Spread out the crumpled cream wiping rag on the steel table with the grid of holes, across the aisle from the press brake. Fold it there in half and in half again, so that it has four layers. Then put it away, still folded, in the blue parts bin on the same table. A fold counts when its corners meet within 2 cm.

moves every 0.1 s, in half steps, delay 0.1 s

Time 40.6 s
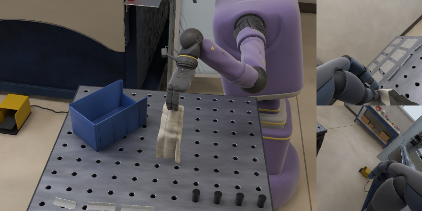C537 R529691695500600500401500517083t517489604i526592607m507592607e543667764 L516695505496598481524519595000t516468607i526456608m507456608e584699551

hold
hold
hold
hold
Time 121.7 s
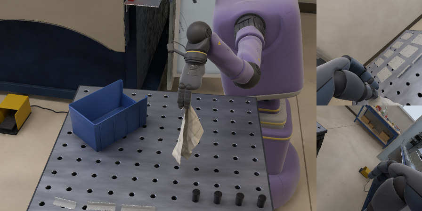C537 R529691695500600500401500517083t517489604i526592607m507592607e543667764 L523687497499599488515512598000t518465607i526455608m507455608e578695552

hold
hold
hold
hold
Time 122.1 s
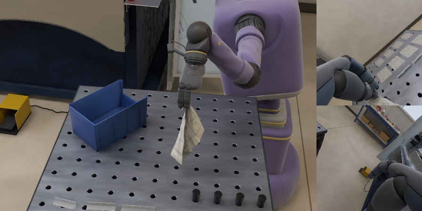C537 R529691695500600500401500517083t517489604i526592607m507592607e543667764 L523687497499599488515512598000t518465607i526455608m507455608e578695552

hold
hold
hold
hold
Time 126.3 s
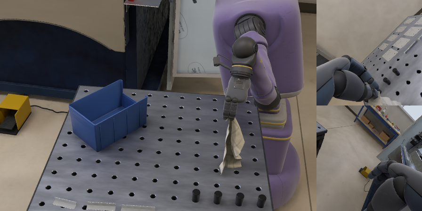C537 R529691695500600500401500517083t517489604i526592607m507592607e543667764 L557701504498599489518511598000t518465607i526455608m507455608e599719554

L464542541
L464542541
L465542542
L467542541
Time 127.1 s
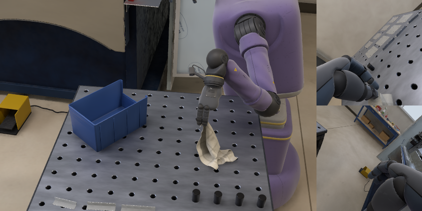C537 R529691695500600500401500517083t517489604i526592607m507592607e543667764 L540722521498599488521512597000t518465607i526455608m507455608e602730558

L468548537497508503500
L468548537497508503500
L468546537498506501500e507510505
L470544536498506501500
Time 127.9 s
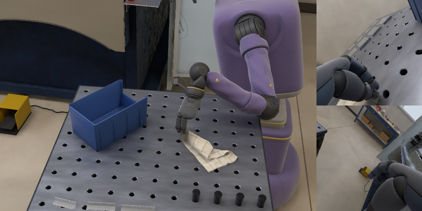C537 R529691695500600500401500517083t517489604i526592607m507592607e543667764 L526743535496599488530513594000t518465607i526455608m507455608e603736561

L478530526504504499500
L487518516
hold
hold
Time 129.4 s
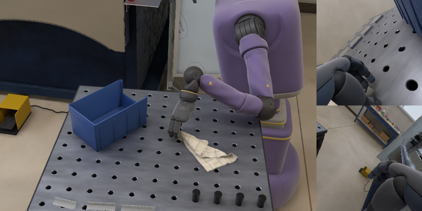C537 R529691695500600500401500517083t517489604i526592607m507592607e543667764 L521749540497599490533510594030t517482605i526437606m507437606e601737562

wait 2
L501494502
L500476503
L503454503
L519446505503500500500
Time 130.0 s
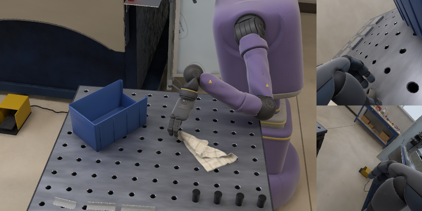C537 R529691695500600500401500517083t517489604i526592607m507592607e543667764 L521746540497599490533510594031t517483605i526437606m507437606e600736561

L539448506507498499500e505488493
L563452507510494497500e525480492
L583454509512492495500e549470490
L589458509513490497500e566452489
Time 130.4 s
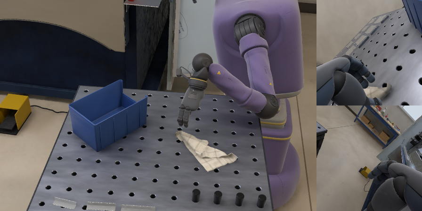C537 R529691695500600500401500517083t517489604i526592607m507592607e543667764 L531735541498600496530505595031t517483605i526437606m507437606e602734560

L584462510513490497500e573440491
L584462510512492495500e574438498
L590458511515492496500e576440507
L594458510515490496500e581444516
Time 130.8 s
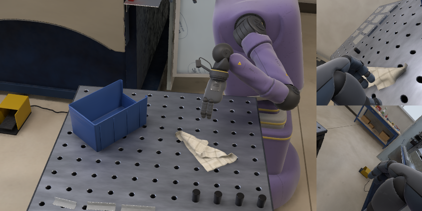C537 R529691695500600500401500517083t517489604i526592607m507592607e543667764 L550727543500600505523495597031t517483605i526437606m507437606e618723559

Re501498502 L594458510515490496500e579448525
L594458510515492496500e577450532
L591458509515492496500e571456537
L568466506510494497500e547472528
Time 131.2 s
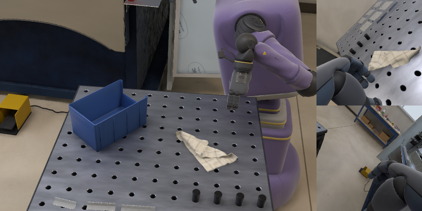C537 R529692695500600500401500517083t517489604i526592607m507592607e543667764 L570718546502599516516484597031t517483605i526437606m507437606e636711565

L534482503504496499500e522484513
Le504492502
hold
hold
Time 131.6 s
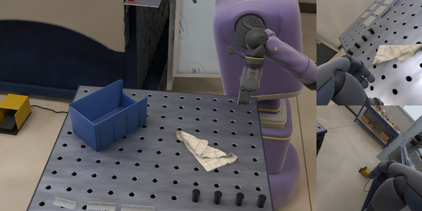C537 R529691695500600500401500517083t517489604i526592607m507592607e543667764 L577715546503598519513480597031t517483605i526437606m507437606e643707569

hold
L482512494498516501500t500495500i500505500m500505500
L463526487498530501500
L456532482498534501500i500505500m500505500
L459532482497534503500t500496500i500505500m500505500
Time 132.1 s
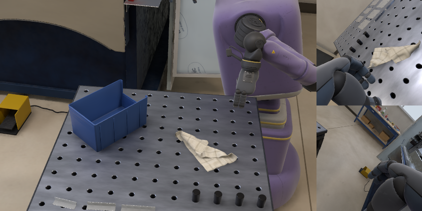C537 R530691695500600500401500517083t517489604i526592607m507592607e543667764 L573718545505598519524481595024t517480605i526440606m507440606e641709568

L459532482497536503500i500505500m500505500
L457530484498536504500t500497500i500505500m500505500e474524488
L457530484498534504500t500497500i500505500m500505500e468536487
L457530484497534503500t500496500i500504500m500504500e468530487
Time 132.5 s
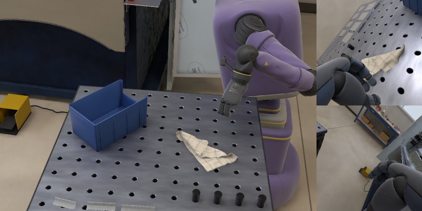C537 R529691695500600500401500517083t517489604i526592607m507592607e543667764 L563726540509598516549482585015t517476605i526446606m507446606e637713566

L459530482498534501500e470522486
L459530482497534503500t499496500e465530490
L459530482497534503500t499499500e468526490
L460530484497534503500t500497499i500503499m500502499
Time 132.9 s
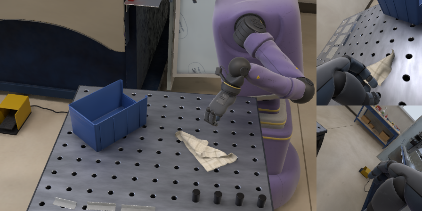C537 R529691695500600500401500517083t517489604i526592607m507592607e543667764 L553734536511599512570484570007t517472605i526450606m507450606e630719563

L463534487498532501500t500498500i500501500m500501500
L470538489498526501500t500497500i500502500
L484542493498514501500t500496499i500502499
L496546498t500499500i500499500m500499500
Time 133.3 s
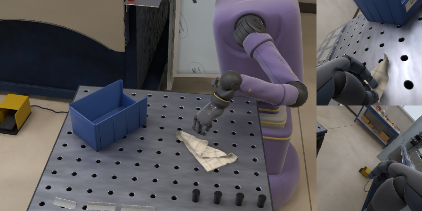C537 R529691695500600500401500517083t517489604i526592607m507592607e543667764 L545742532513599508584484551003t517470605i526451606m507451606e625721561

L501540502
L501528502
L501514502
hold
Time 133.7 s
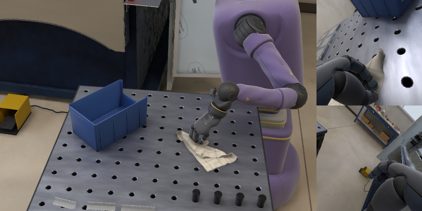C537 R530691695500600500401500517083t517489604i526592607m507592607e543667764 L544751532513599507585485550002t517469605i526452606m507452606e626724563

Li500497502m500497502
hold
L505504503
L504504515502490499500i500496503m500496503
L503502529502478499500i500495503m500495503
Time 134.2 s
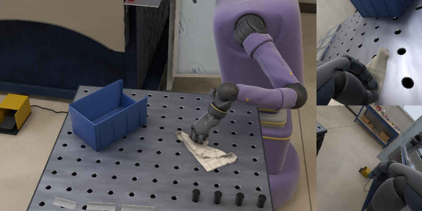C537 R529691695500600500401500517083t517489604i526592607m507592607e543667764 L544751532513599507585486551001t517469605i526452605m507452605e626724563

L504502539502470499500
L503504541502466499500i500495502m500495502
L499506543502466499500
L495506544503468497500
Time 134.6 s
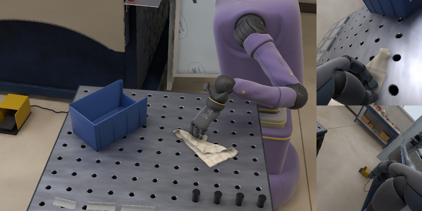C537 R530691695500600500401500517083t517489604i526592607m507592607e543667764 L543750539510599509572486568003t517469605i526450607m507450607e627725564

L492506543503468497500
L491506542502468499500
L488506542502470499500
L485506538503472497500
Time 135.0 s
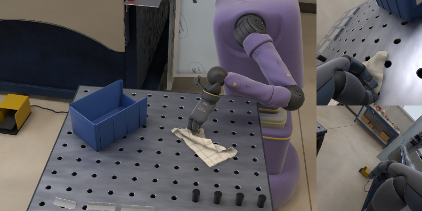C537 R529691695500600500401500517083t517489604i526592607m507592607e543667764 L540750548507599512554486583004t517469605i526450607m507450607e623726562

L482506538502474496500i500497501m500497501
L481506540500474497500m500498500
L481506540502476499500e455482480
L483506535502478499500e459474479
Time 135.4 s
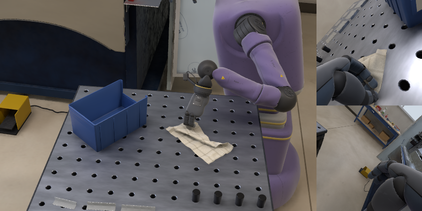C537 R529691695500600500401500517083t517489604i526592607m507592607e543667764 L535751556505599513537486592003t517469605i526451606m507450606e615725559

L491506523502486499500e470476486
L499504511502494499500e485490494
Li500496502
L504504502m500497501
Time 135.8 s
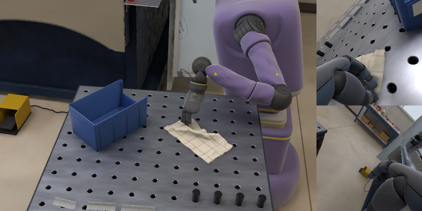C537 R530691695500600500401500517083t517489604i526592607m507592607e543667764 L533751559503599514529486595003t517469605i526450606m507450606e610721556

L504502502t500505501i500491502m500492502
L506482498i500490502m500491502
L509460492t500505500i500490501m500491501e495482494
L521444482502506499500t500502500i500497500m500498500e512476495
L538438473502514499500i500502499m500503499e529490504
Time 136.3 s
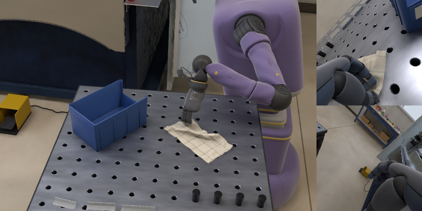C537 R529691695500600500401500517083t517489604i526592607m507592607e543667764 L533747558504599514529485595016t517473606i526442608m507442608e610720556

L553436466502518499500i500504499e536506512
L562436461502520499500e546498514
L566436458502520499500e553484513
L567436459500520500500m500501500e543490514
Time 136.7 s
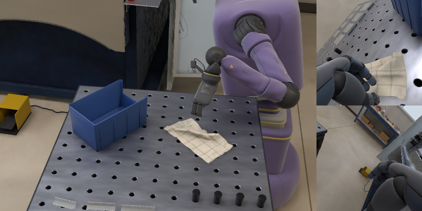C537 R529691695500600500401500517083t517489604i526592607m507592607e543667764 L544734551507599515540483590014t517474606i526445607m507445607e618719558

L567436459502520499500e530496511
L566438458503522500500e533484509
Re500500500 L566438458502522499500e535470510
L567434459502520499500e525470505
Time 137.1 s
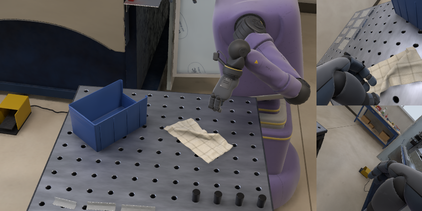C537 R529691695500600500401500517083t517489604i526592607m507592607e543667764 L558720542510598515554482582014t517474606i526445607m507445607e627717561

L567436459502520499500e511478501
L562440461500520500500e507478499
L538464476500512500500
L515486493
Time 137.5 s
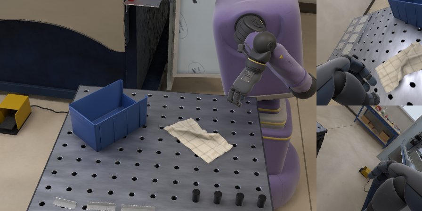C537 R529691695500600500401500517083t517489604i526592607m507592607e543667764 L573707533513598515565480573013t517474606i526445607m507445607e632711562

hold
hold
L489522493496486501500
L477546485493472501500
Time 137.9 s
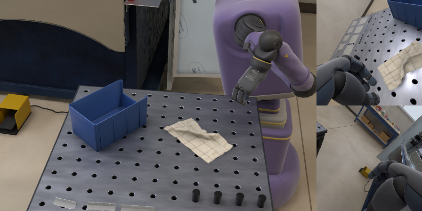C537 R529691695500600500401500517083t517489604i526592607m507592607e543667764 L574705531513598515566480572013t517474606i526445607m507445607e632711562

L473554483491466502500
L474552485491464505500
L476552484491466505500
L475552482491466502500
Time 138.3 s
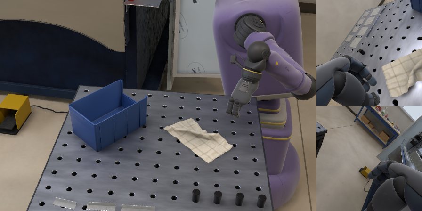C537 R529691695500600500401500517083t517489604i526592607m507592607e543667764 L568717528508599511548486587013t517474606i526445607m507445607e633715563

L475554482491466502500
L473552483491466505500
L473552483491466505500
L473552483491466502500
